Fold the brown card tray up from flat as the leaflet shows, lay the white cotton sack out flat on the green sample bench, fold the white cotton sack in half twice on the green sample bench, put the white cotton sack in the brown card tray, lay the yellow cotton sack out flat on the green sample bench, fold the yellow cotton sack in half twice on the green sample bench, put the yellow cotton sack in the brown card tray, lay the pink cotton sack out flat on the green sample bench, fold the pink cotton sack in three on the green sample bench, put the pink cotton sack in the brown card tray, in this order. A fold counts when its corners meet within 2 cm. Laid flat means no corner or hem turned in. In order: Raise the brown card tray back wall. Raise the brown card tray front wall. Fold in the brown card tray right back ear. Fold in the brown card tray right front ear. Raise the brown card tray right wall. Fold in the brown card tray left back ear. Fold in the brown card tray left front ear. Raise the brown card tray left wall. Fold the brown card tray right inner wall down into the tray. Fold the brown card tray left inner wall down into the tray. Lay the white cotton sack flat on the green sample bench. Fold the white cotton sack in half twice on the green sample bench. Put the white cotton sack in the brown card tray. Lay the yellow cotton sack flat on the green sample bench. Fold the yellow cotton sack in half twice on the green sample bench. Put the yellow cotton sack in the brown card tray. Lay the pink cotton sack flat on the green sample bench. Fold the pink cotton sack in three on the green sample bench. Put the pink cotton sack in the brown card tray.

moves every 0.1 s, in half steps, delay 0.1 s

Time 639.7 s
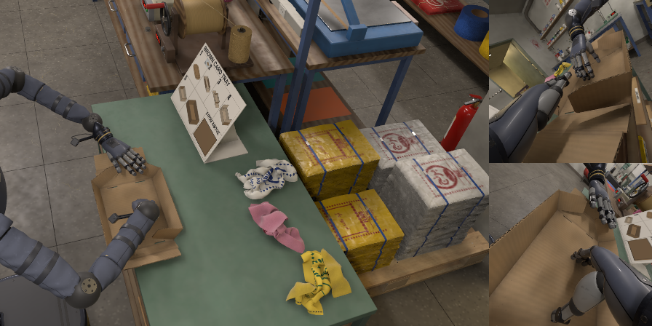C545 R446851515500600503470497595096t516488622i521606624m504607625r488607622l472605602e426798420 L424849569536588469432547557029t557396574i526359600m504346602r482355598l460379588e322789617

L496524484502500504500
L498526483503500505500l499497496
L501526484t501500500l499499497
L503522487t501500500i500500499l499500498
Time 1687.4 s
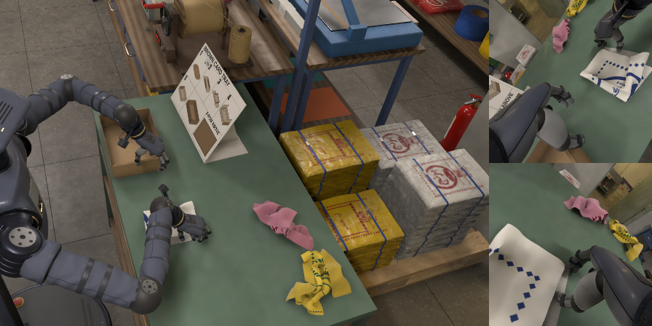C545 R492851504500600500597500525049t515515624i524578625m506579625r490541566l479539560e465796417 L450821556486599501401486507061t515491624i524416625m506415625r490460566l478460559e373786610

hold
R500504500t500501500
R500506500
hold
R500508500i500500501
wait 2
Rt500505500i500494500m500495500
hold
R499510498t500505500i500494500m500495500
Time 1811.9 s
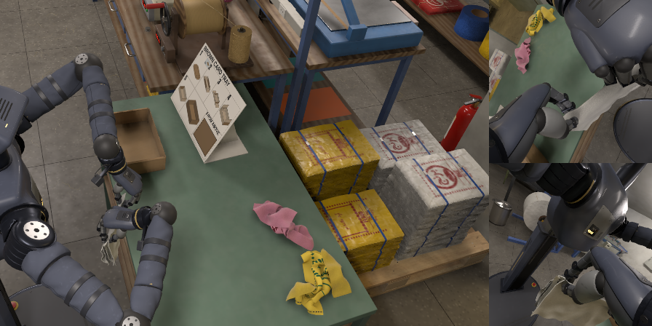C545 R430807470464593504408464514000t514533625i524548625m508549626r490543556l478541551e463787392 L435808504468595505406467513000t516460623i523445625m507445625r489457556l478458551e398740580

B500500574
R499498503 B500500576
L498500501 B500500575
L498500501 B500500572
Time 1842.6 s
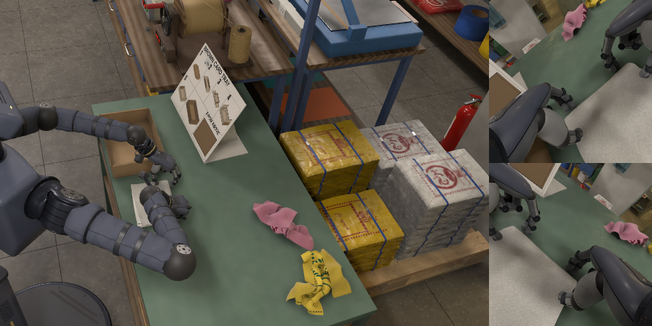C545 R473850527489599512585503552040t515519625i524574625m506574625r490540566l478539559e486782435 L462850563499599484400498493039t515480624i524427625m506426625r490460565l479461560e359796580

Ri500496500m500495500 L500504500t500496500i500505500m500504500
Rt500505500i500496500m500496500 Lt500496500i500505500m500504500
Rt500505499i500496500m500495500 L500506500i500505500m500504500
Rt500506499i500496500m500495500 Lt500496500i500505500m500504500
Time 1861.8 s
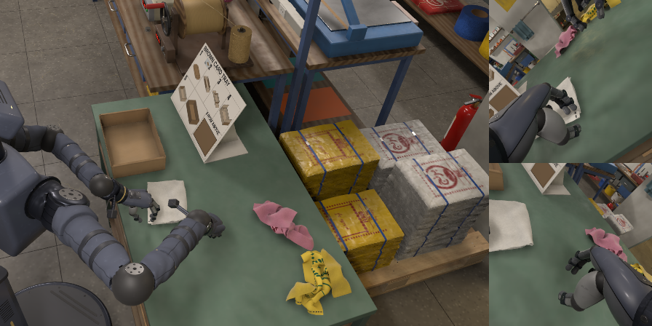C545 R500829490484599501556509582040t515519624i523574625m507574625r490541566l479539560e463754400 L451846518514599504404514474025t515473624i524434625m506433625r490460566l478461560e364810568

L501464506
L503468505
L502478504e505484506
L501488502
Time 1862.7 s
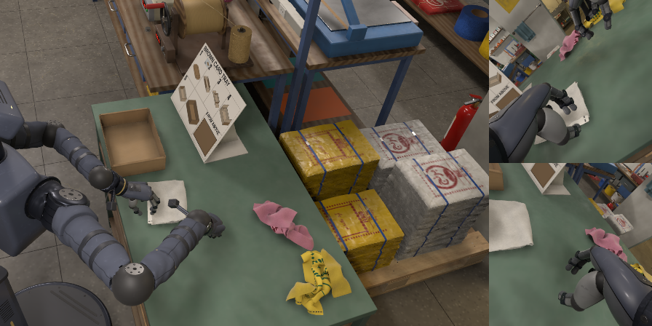C545 R500829490484599501556509582040t515519624i523574625m507574625r490541566l479539560e463754400 L451839519514599504404514474025t515473624i524434625m506433625r490460566l478461560e365806570

R481506534499520498500i500505500 L516494579491512509500t500512500e475462544
R478506545498526496500 L520492597490516512500e474434556
R477506548498528496500 L523488607488518513500e479422551
R477508548500530496500 L524488604488518513500e484440535
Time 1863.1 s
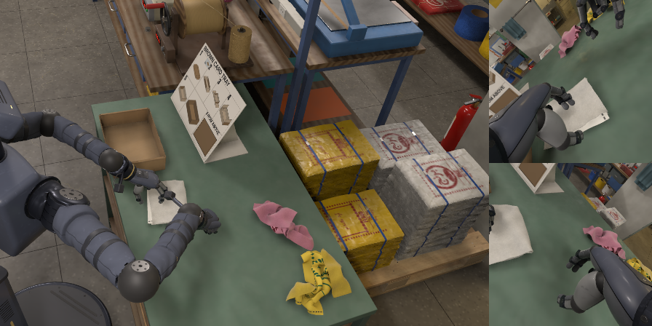C545 R496830497485599502567508574052t515513624i523580625m507580625r490541566l479539560e466755404 L454838534507600498402506482051t515486624i524420625m506420625r490460566l478461560e361798578

R472512550501530497500 L532490598489518510500
R465516558501530497500 L542498586491516509500e517476494
R458524571501530497500 L555508573494514505500e539476476
R454532577501528497500 L564512559495512503500e552488458
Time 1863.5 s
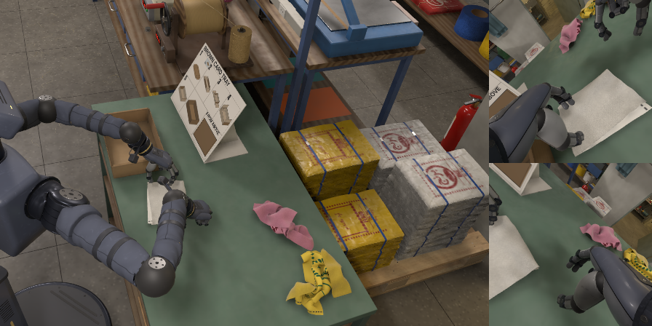C545 R490833508489599505582507557052t515513624i523580625m507580625r490541566l479539560e475763413 L461836555497599489400496495052t515487624i524420625m506420625r490460566l478461560e361788582

R459530566501524497500 L557514545496510502500
R468520548499518498500 L541512528498508501500
R481508523 L520506512
R492502506500502500500
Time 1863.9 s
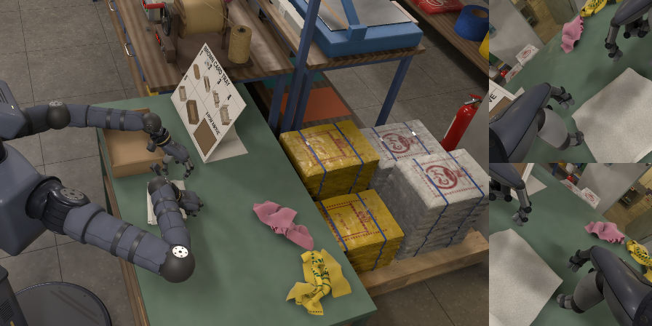C545 R482839522491599507591505541052t515513624i523580625m507580625r490541566l479539560e485777431 L473839565494599486400494503052t515487624i524420625m506420625r490460566l478461560e372787571

hold
hold
R500500500
hold
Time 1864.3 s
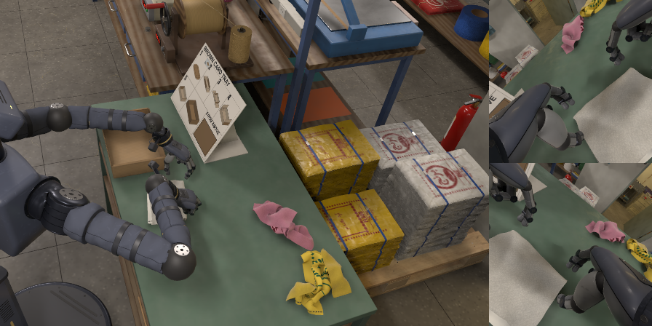C545 R481839523491599507591505540052t515513624i523580625m507580625r490541566l479539560e485778432 L474839565494599487400495504052t515487624i524420625m506420625r490460566l478461560e373787570

R500500500
R501500497
hold
R500500500
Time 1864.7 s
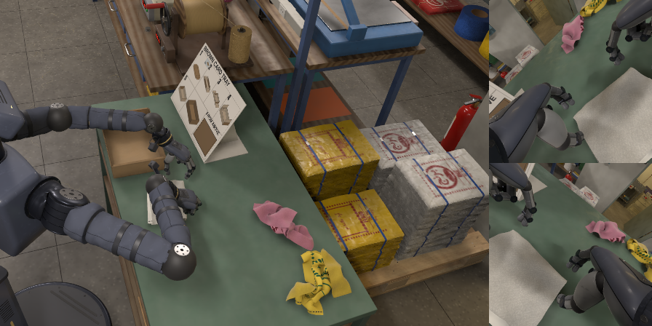C545 R481839523491599507591505541052t515513624i523580625m507580625r490541566l479539560e485778432 L474839565494599487400495504052t515487624i524420625m506420625r490460566l478461560e373787570

hold
hold
R493512504504504498500 L503512496500502496500
R488524508507508496500 L508524494500504491500
R489532510509506495500 L508532494498504492500
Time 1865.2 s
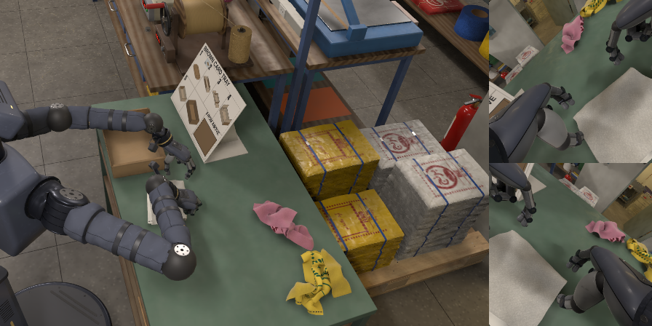C545 R482839523492599507591505540052t515513624i523580625m507580625r490541566l479539560e486778433 L474839565495599487400495504052t515487624i524420625m506420625r490460566l478461560e373788570

R490534507507506496500 L506536495499504494500
R495532503 L504532495
R498528501 L501528497
R500520500 L499520498
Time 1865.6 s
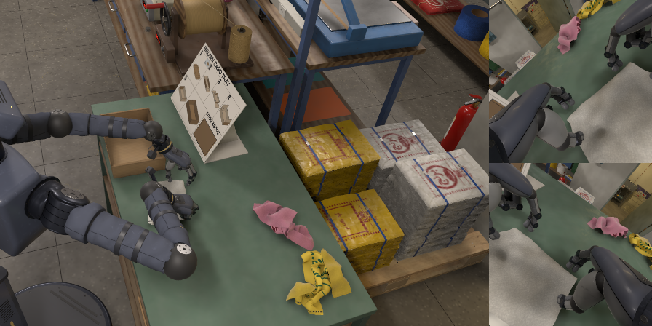C545 R479847525495599513593500536052t515513624i523580625m507580625r490541566l479539560e486782435 L476847564500599486400501507052t515487624i524420625m506420625r490460566l478461560e373793568

R500514500 L500514500
L500506500
R498502501 L500502500
hold
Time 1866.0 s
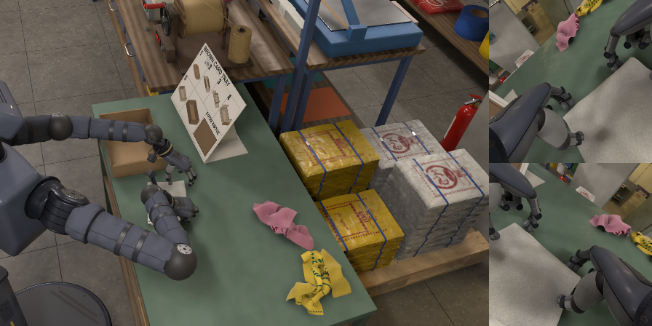C545 R479850525495599513593500536053t515513624i523580625m507580625r490541566l479539560e486784436 L476850564500599486400501507052t515487624i524420625m506420625r490460566l478461560e373794567

hold
R500502500
R500504500501500497500 L500502500
L500504500
R498506501t500501500
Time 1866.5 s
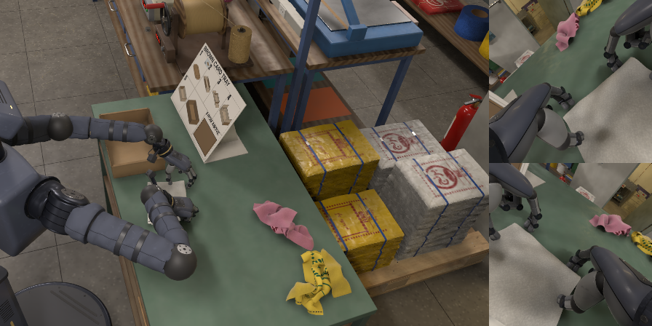C545 R479850525495599513593500536053t515513624i523580625m507580625r490541566l479539560e486784436 L476850564500599486400501507052t515487624i524420625m506420625r490460566l478461560e373794567

hold
R500506500
L500506500t500500501
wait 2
Rt501500500
hold
Rt500504500i500496500m500495500 Lt500496500i500504500m500504500
Rt500505500i500495500 Li500505500m500505500
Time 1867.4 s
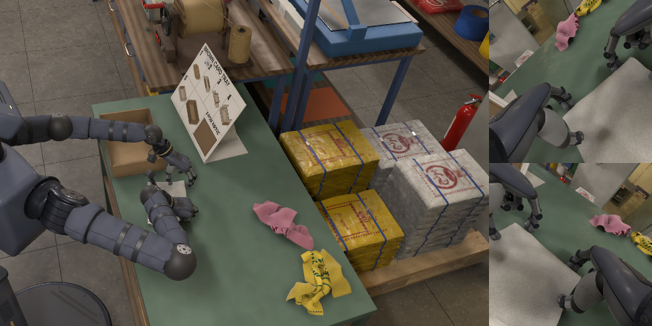C545 R479850525495599513593500536052t515514624i523580625m507580625r490541566l479539560e486784436 L476850563499599487400500507052t515486625i524420625m506420625r490460566l478461560e374794567

Ri500495500m500495500 Lt500495499i500505500m500505500
Ri500495500m500495500 Li500505500m500505500
Rt500504500i500495500m500495500 Lt500495500i500505500m500505500
Rt500504500i500495500m500495500 L501506502i500505500m500505500
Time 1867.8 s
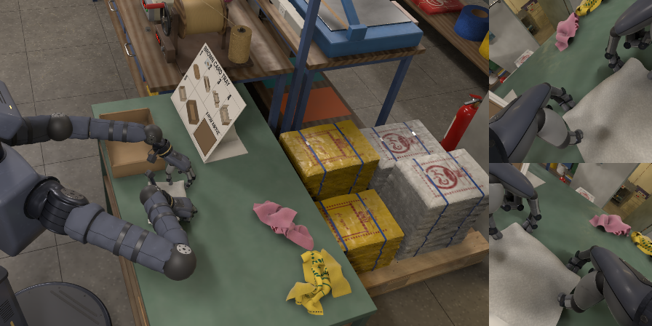C545 R479850525495599513593500536044t515516624i523575625m506574625r490541566l479539560e486784436 L475850563499599487400500507043t515483624i524425625m506426625r490460566l478461560e374794567

R503508501t500504500i500495500m500495500 Lt500496500i500505500m500505500
Rt500505500i500495500m500495500 Lt500494500i500505500m500505500
Ri500495500m500494500 Li500505500m500505500
R503506501i500495500m500494500 Lt500494500i500505500m500505500
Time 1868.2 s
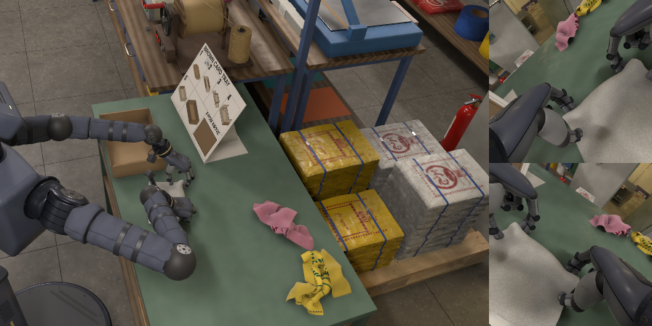C545 R479850525495599513593500536035t516518624i523568625m506568626r490541566l479539560e486784436 L475850563499599487400500507034t515481625i524431625m506432625r490460566l478461560e373794567

Rt499505500i500495500m500494500 L501508502t500494500i500505500m500505500
Ri500495500m500494500 Lt500493500i500505500m500505500
Rt499505500i500495500m500494500 Lt500493500i500505500m500505500
Rt499505500i500495500m500494500 Lt500493500i500505500m500506500
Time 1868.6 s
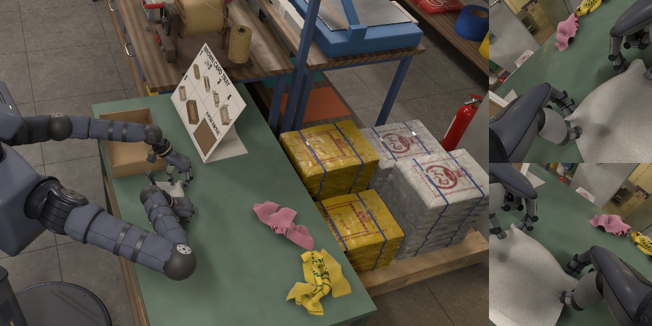C545 R479850525495599514593500536026t516521624i524562626m506560626r490541566l479539560e486784436 L475850563500599487400500507024t515476625i524437625m506438626r490460566l478461560e373794567

R503508501t499506500i500494500m500494499 Lt500492500i500506500m500506500
Rt499507500i500494500m500493499 L503508501t499492499i500506500m500506499
Rt499502500i500494500m500493499 Lt499491499i500506500m500507499
Ri500493499m500493499 Lt499491499i500506500m500507499
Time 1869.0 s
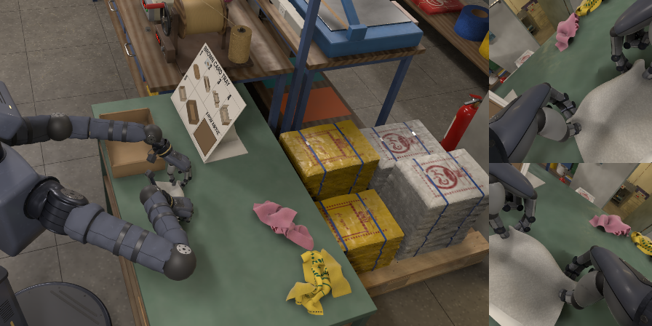C545 R479850525495599514593499536018t516523625i524557626m507555626r490541566l479539560e486784436 L475850563500599487400500507012t516471625i524443626m506444626r490460566l478461560e373794567

Ri500493499m499493499 Lt499497499i499507499m500506499
Ri500493499m499494499 Li499507498m500507499
Rt500510499i499497499m499496498l500500499 L499508503t500491498i499504499m500504498
Rt500516497i498496498m499494496r500500498l500500498 Lt500486497i498504498m500505497r500500498l501500498
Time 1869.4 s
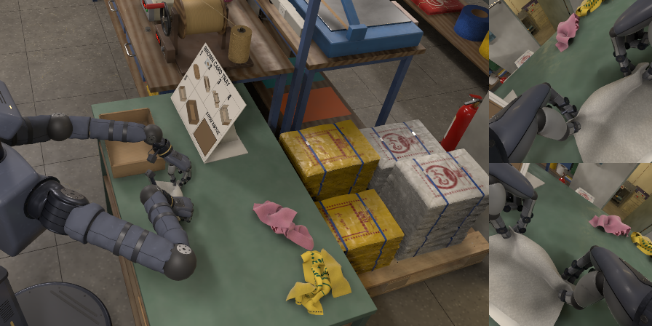C545 R479850525496599514593499535014t516521625i525550626m507550627r490541566l479539560e486784436 L476850563500599486400501507005t515469625i524450626m506449626r490460566l478461560e373794567

Rt500519496i498495498m499493496r500500497l501500497 Lt501483495i498505497m499505496r500500497
Li498506497l501500497
Rr500500497l501500497 Lr500500497
Rr500500497 Lt501487496r500500497l501500498
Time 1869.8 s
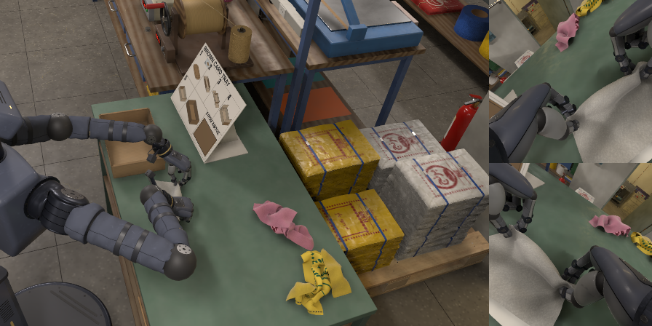C545 R479850525496599514593499535007t516527624i524550625m506549626r490540563l479539557e486784436 L475850563500599486400501507002t515465624i524449625m506448626r490460563l479461557e373794567

Rl500500497 Lm500507497l501500498
Rr500500497 Lr500500497l500500498
Rl500500498 Ll500500498
Rt500519495i497492497m499491495r499501498l500501498 L501506502t502481494i498509497m499510495r500499497l500500498
Rt501524493i496489496m499488494r499501498 Lt502476491i497512496m498512494l500499498
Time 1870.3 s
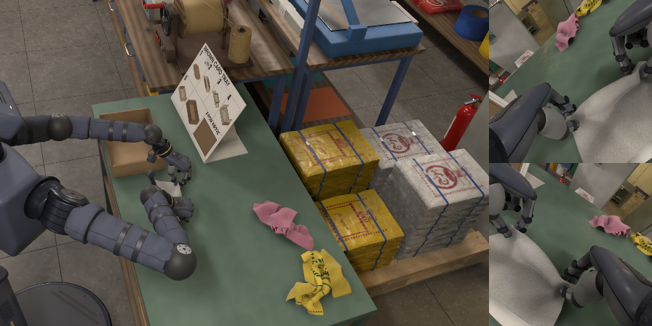C545 R480850525496599514594499535006t516528624i524549625m506549625r491540559l479539553e486784436 L475850564500599486400501507002t515465624i524449625m507448626r490460559l479460554e373794567

R497506499t501524492i496489495l500501499 L500504500t502475490i496512495m498512493e500494504
R499504498t501524492i497488495m499488494r500501498l500501499 L499502503r500499498l500499499e499490507
R499492498i497488495 L499490503i497511495l500499499e497488508
R499470498t501525492r500501499l500501499 L499470503r499499499e495482512
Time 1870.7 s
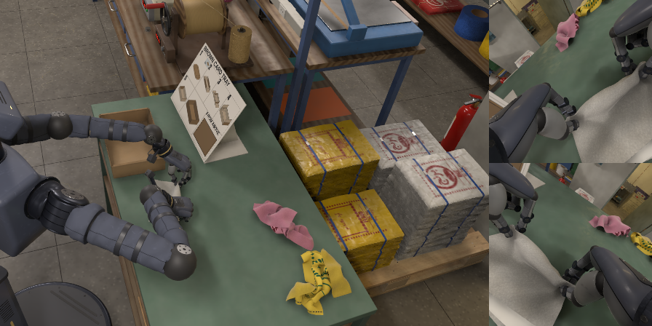C545 R479850525496599514593499535004t516529624i523549625m506547625r490541557l479540552e486784436 L476850564500599487400501507000t515464624i522450625m507448626r490459557l478459552e373793568

R500458500t501526491i496487494r500502499 L500456500r499499499l500499499
R499460498l500501500 L500458500
R499472498 L498472501
R500488500 Lr500499500
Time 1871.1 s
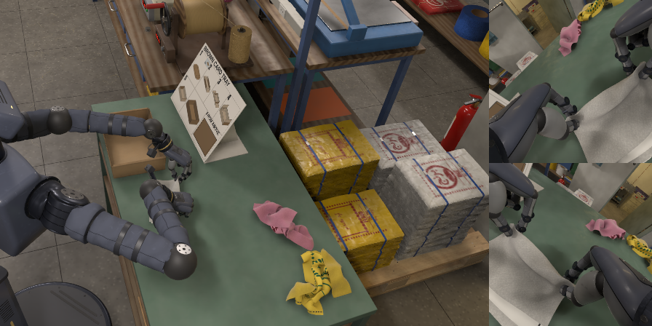C545 R479843525496599514593499536003t517529625i522548625m508547626r490543556l478541551e486781435 L476843564500599487400501507000t516464624i525451625m508448626r490458556l478458551e373789570

L500498500
hold
hold
hold
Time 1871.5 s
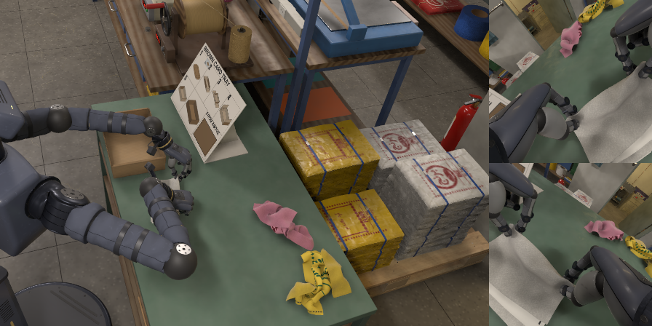C545 R479841525496599513593499536003t517529625i522548625m508547626r490543556l478542551e486781435 L476841564500599486400501507000t516464624i525451625m508448626r490457556l478458551e373788571

hold
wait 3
R491480500500498500500 L489480501
R481456498499496503500 L476456501499498503500
R470432499498494505500 L460430500498496505500
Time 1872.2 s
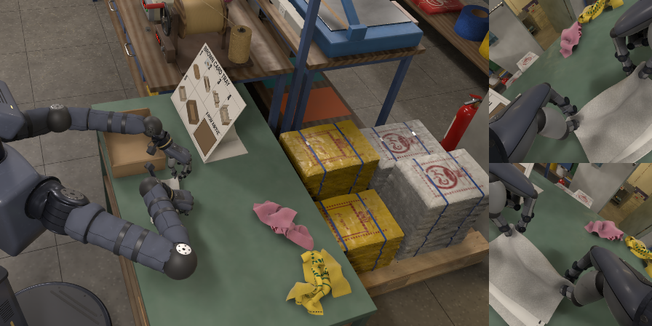C545 R479840525496599513593499536003t517529625i522548625m508547626r490543556l478542551e486781434 L475840564500599486400501507000t516465624i525451625m508448626r490457556l478458551e372788572

R460416500497492508500 L451416500497494508500e463448546
R455414505497490508500 L442412505499492507500e457440549
R450420512496488506500 L433418509497490508500e449436549
R444430522496486506500 L424428518497488508500
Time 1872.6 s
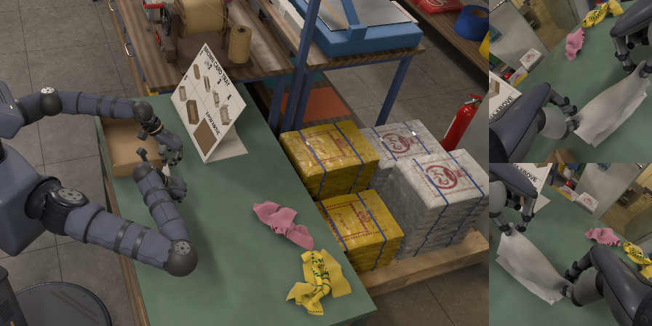C545 R471823526490599512591504541003t517529625i522548625m508547626r490543556l478542551e487778436 L465823564496599486400496502000t516464624i525451625m508448626r490457556l478458551e363778582

R437438530498486505500 L417438527497486508500
R433444536498486505500e515500587 L415442532496486506500
R432448539498486505500 L414446535498488505500
R431464549498490505500e505492607 L415464545498490505500
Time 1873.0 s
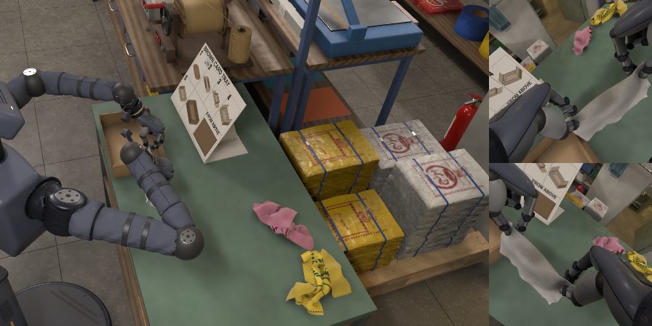C545 R457809531485598509586508551003t517529625i522548625m508546625r490543556l478542551e490778451 L448809569493598484401492492000t516464624i525451625m508448626r490457556l478458551e349768592

R427484560498494505500e496476616 L415482559498494505500
R424496570499494503500e489458615 L416494570498496505500
R423498573499496503500e479448614 L418498573497496504500
R423500573499496503500e468446608 L417500571499496503500
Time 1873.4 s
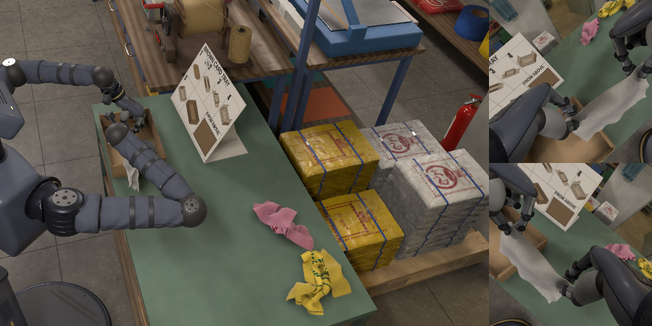C545 R442804544482598507582511556003t517529625i522548625m508546625r490543556l478542551e489773476 L430804581491598483402489486000t516464624i525451625m508448626r490457556l478458551e331766598

R424502570e463448600 L418500569499498503500
R425502569501498502500e453468598 L418502569499498503500
R425504572499496503500e449486593 L420504572499498503500
R422514571 L422514571499498503500
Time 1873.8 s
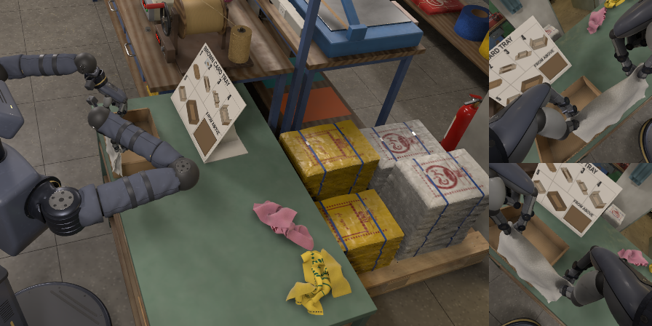C545 R425804560480598506581513557003t517529625i522548625m508546625r490543556l478542551e481763499 L412804596491598482402488484000t516464624i525451625m508448626r490457556l478458551e314767601

R422522571 L424520570
R423528569 L421524569e438512493
R425528565 L424524566e444506492
R440522553 L438520554
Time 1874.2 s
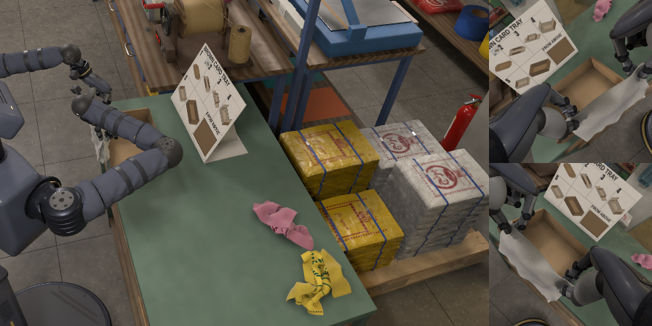C545 R408808575480598505580514558003t517529625i522548625m508546625r490543556l478542551e467764518 L395808612490598481402487483000t516464624i525451625m508448626r490457556l478458551e300771600

R457516540 L457514540
R479508520 L480506519
R496504505 L496502505
hold
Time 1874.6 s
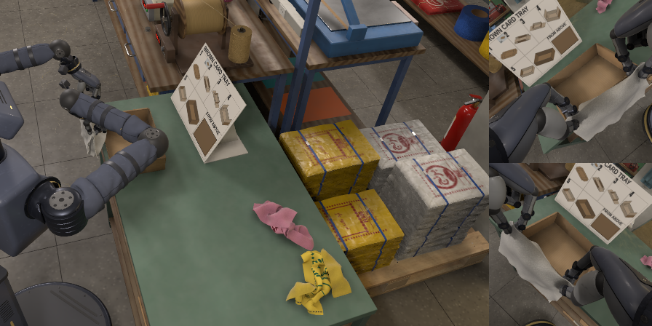C545 R398812584480598505580514558003t517529625i522548625m508546625r490543556l478542551e457766527 L385811621490598481402487483000t516464624i525451625m508448626r490457556l478458551e293772599

hold
hold
hold
hold
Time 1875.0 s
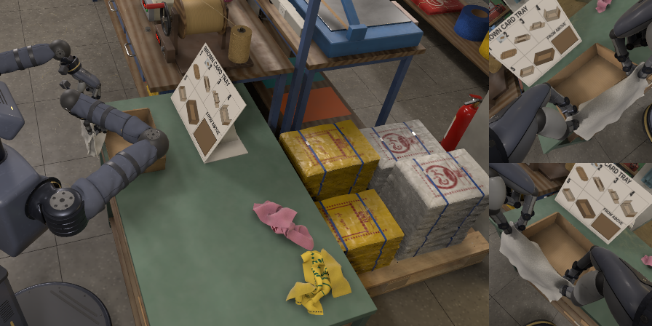C545 R398812584479598505580514558003t517529625i522548625m508546625r490543556l478542551e458766527 L385811621490598481402486483000t516464624i525451625m508448626r490457556l478458551e293772599

hold
R487492488499500503500e498488501 L487492491499500503500
R474488480498500505500e493478504 L472488481498500505500
R469504475e493478504 L470504477
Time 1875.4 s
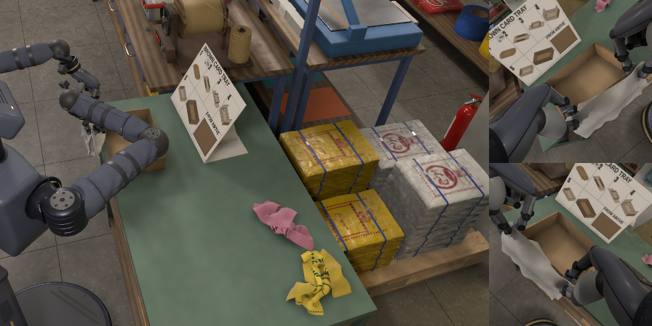C545 R397811583478597505580515558003t517529625i522548625m508546625r490543556l478542551e458765527 L383810620488597481403485483000t516464624i525451625m508448626r490457556l478458551e292772598

R477528478499500503500e496494502 L479526477499500503500
R501538488500500500500 L501540488
R525540501501500497500 L524540503501500497500
R544536511502500495500 L543536514502500495500
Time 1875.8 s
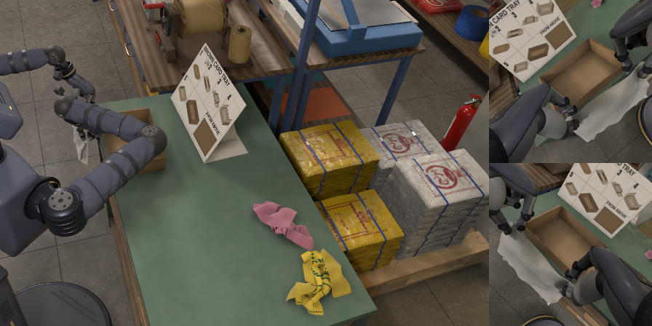C545 R394816579477597505580515558003t517529625i522548625m508546625r490543556l478542551e457764527 L380816616487597480403483483000t516464624i525451625m508448626r490457556l478458551e288773597

R554530517504500494500 L552528518503500492500
R558526522503500492500 L558526522504500491500
R564526524503500489500 L564526524505500488500
R566528525505500488500 L566528525505500488500
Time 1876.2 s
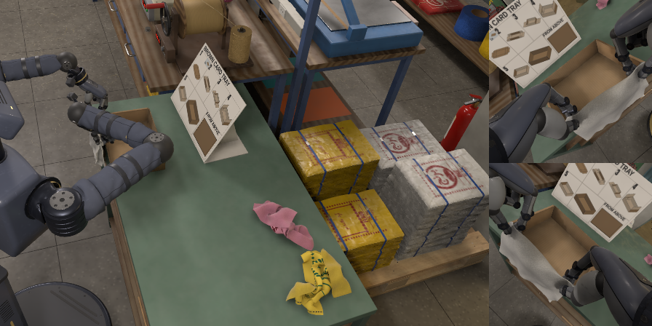C545 R406823584483598507581510558003t517529625i522548625m508546625r490543556l478542551e462767524 L392822620493598483402490483000t516464624i525451625m508448626r490457556l478458551e296777599

R567528526505500488500 L565526525505500488500
R566526525506500486500 L565526525506500486500
R563526522507500483500 L562526525507500483500e542520499
R561526523508500480500 L559526524508500480500e539520498
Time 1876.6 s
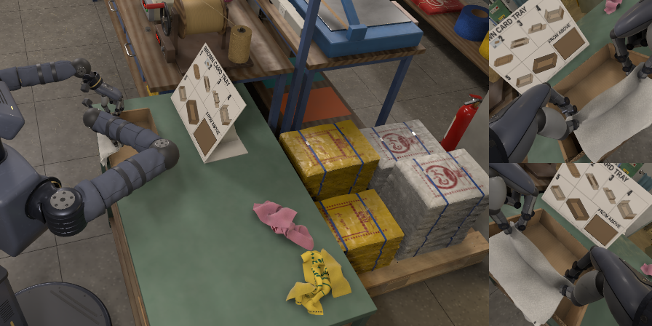C545 R421829589493599511581500559003t517530625i522548625m508546625r490543556l478542551e466769520 L407828626502599486401500483000t516464624i525451625m508448626r490457556l478458551e308782600

R561526523508500480500 L559528524510500479500
R558530522508500480500 L557532523510500479500
R553534520508500480500 L553532520508498480500
R547536517508500480500 L546536519507498478500
